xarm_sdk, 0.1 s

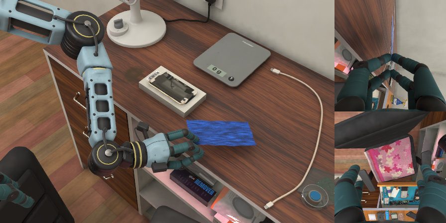R 533 12 306, 0 0 -100, 0 100 0, 112, tips 19 -66 131, 19 66 131, -19 66 131, -19 -66 131. L 589 447 81, 49 84 -24, 12 21 97, 0, tips 19 8 129, 19 -4 128, -19 -5 128, -19 5 128. Camera 860 32 786, -43 49 -76, 75 67 1
right.set_servo_cartesian([533.3, 11.7, 306.0, -179.9, -0.2, 180.0])
right.set_gripper_position(850)
right.move_thumb(18.6, -65.8, 131.2)
right.move_index(18.6, 65.7, 131.2)
right.move_middle(-18.6, 65.7, 131.2)
right.move_ring(-18.6, -65.7, 131.2)
left.set_servo_cartesian([589.5, 446.8, 80.6, 104.1, 0.0, 149.9])
left.set_gripper_position(0)
left.move_thumb(18.6, 8.4, 128.9)
left.move_index(18.6, -4.5, 128.2)
left.move_middle(-18.6, -4.6, 128.2)
left.move_ring(-18.6, 5.3, 128.3)

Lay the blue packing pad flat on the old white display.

right.set_servo_cartesian([533.1, 11.7, 306.0, -179.9, -0.1, 180.0])
left.set_servo_cartesian([571.4, 452.6, 85.4, 104.2, 0.0, 146.9])
left.move_thumb(18.6, -9.1, 119.5)
left.move_index(18.6, 21.2, 110.7)
left.move_middle(-18.6, 20.6, 111.2)
left.move_ring(-18.6, -20.2, 111.3)
